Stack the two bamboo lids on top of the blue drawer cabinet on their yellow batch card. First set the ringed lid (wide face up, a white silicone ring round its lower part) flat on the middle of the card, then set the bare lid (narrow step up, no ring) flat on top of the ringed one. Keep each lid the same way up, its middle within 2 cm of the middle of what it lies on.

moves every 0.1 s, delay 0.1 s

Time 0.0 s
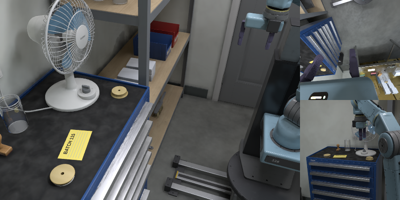C539 R595605443500600500595500468072e659597468

hold
R498502497501498500500
R495504493502495499500
R491508487503491499500
R488511482504487499500
R486513478505484499500
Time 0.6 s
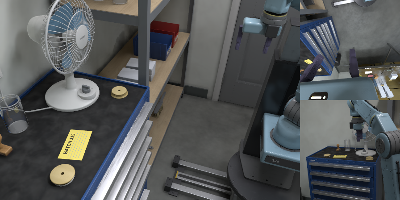C539 R592607438501600504597500477072e656597466

R484514476506483500500
R484514476506483500500
R484514476506482500500
R483515476507482501500
R483514476506483501500
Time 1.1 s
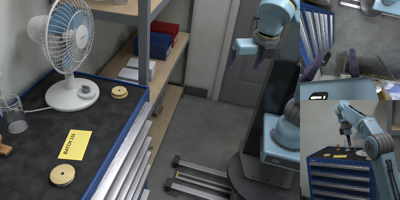C539 R583615426499599515599500511072e647601457

R483515476506483502500
R483515476506483502500
R483514476506482502500
R481515475506482503500
R482515476505482504500
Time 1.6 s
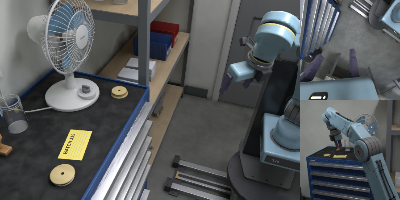C539 R573623413489596525591499542072e639606446

R483514475505482504500
R482514475505483504500
R482514474504483504500
R482514474504482504500
R482514474504482505500
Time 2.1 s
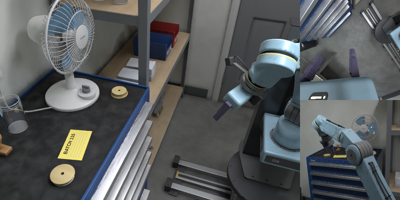C539 R563631399473592527571500570072e633611438

R482514474504483505500
R482514474503482505500
R482514474503482506500
R483514475502483506500
R483514474502483506500
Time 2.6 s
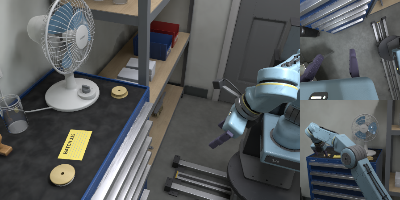C539 R553639385456587522544500590072e629617431

R482514474502482506500
R482515473501482506500
R482514474501482507500
R482514473500482507500
R482514473500482506500
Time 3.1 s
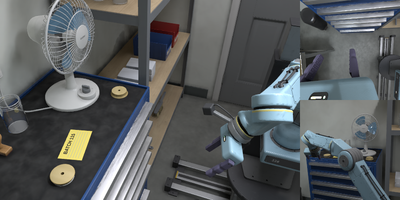C539 R543646370441581508512499599072e625621428

R482514474500483506500
R482513473499483507500
R484512474498483506500
R486512477498485505500
R489509483499488505500
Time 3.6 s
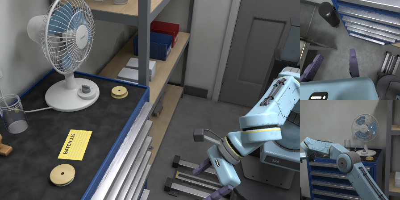C539 R534654356434574487480500598072e620627425

R492506488499491503500
R496503493499495502500
hold
hold
hold
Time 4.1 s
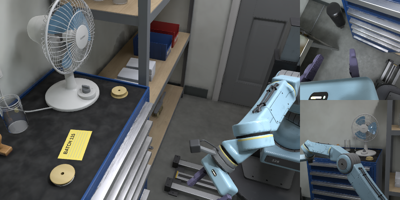C539 R531656351432571479470500595072e617629425

hold
B500497500
B500490500
B500479500
B500469500
B500460500
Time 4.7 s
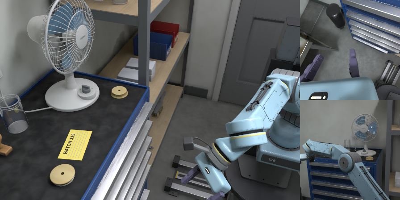C539 R525656353432570479470500595072e613629427

B500452500
B500445500
B500440500
B500437500
B500436500
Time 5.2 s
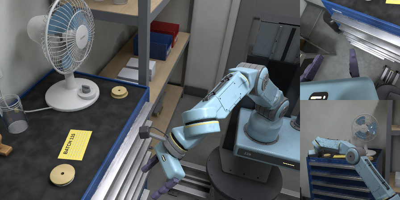C539 R498656363432570479470500595072e587629435

B500436500
B500437500
B500440500
B500446500
B500452500
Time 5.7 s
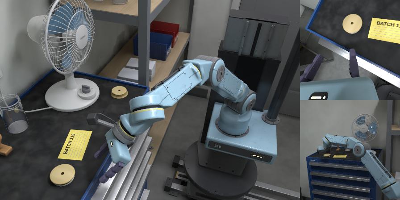C539 R465656374432571479470500595072e554629446

B500459500
B500468500
B500477500
B500488500
hold
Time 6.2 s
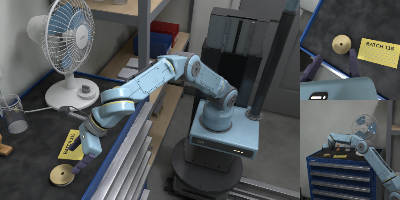C539 R448656380432571479470500595072e535629453

hold
hold
hold
hold
R498507500
R497515499
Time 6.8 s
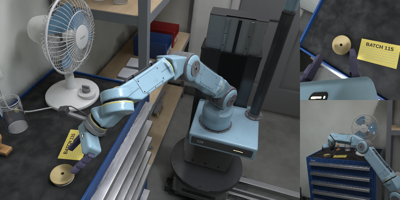C539 R448656380432571479470500595072e534629453

R495523499
R494524499
R493522499
R492518498
R490511497
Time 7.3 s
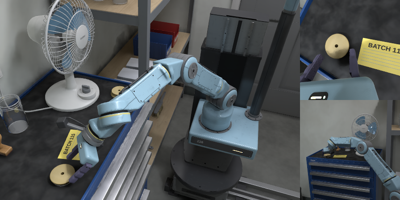C539 R445667379432571479470500595072e532631453

R488505496
R488502495
R490501496
R494500498
hold
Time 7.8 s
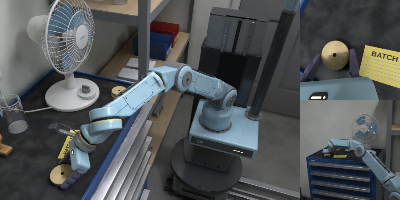C539 R439670377432571479470500595072e527638450

R500500500
hold
R500500500500500500460
R500500500500500500460
R500500500500500500460
R500500500500500500490
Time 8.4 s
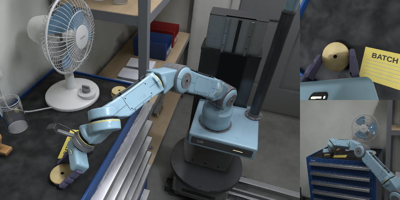C539 R439670377432571479470500595070e527639449

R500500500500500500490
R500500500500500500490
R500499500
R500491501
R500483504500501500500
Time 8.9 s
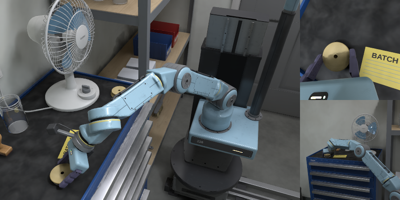C539 R439670377432571479470500595069e527639449

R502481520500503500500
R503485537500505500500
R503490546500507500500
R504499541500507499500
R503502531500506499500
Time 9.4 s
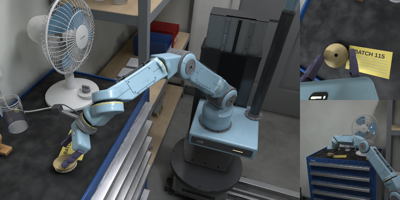C539 R440662391431570483476500597070e531628458

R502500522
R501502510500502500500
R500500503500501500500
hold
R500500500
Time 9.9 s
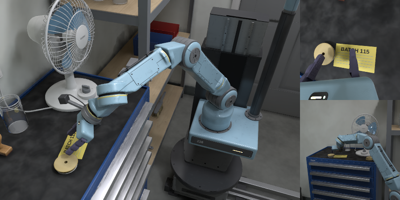C539 R441663401430571487482500598069e535621464

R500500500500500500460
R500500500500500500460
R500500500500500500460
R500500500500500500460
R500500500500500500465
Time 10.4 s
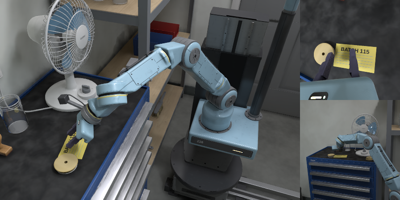C539 R441663401431571487482500598035e535622464

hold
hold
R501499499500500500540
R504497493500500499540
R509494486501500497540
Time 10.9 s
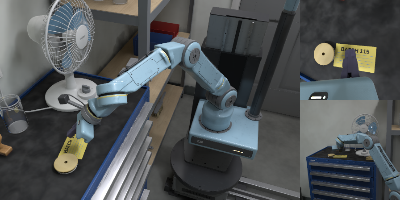C539 R441663401431571487482500598000e535622464

R513491480501500496540
R515489478501500495540
R513491481501500496537
R509494486501500497500
R504496494
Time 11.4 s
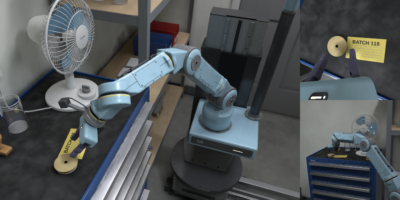C539 R448658391436576488482500598064e535626457

hold
hold
hold
R499507499
R498514499
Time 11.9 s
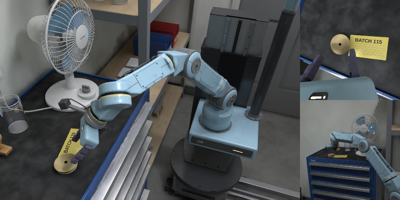C539 R449657389437577489482500598072e535627456

R497521499
R496523500
R494522499
R492516498
R490510497
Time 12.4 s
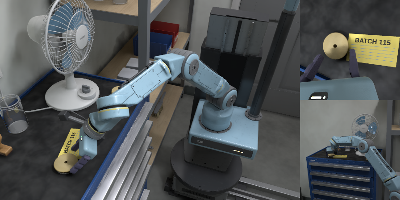C539 R446668389437577489482500598072e533628455

R488504497
R488501498
R490501498
R494500499
hold
